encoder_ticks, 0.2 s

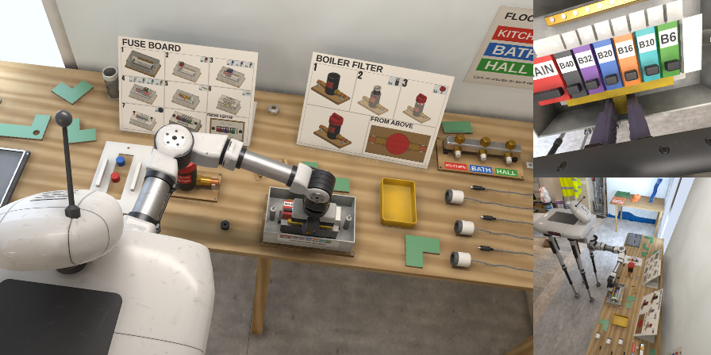R joints 1 96 98 99 85 81 81, 579 -396 922, 0 0 -100, 0 -100 0, 15. Torso joints 687. Base. Camera -155 -299 2237, 56 3 -83, 12 -99 5
2055,3140,3167,3175,3020,2969,2971,15,687,0,0,2048

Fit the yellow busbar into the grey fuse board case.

2057,3135,3173,3175,3024,2965,2970,0,687,0,0,2048
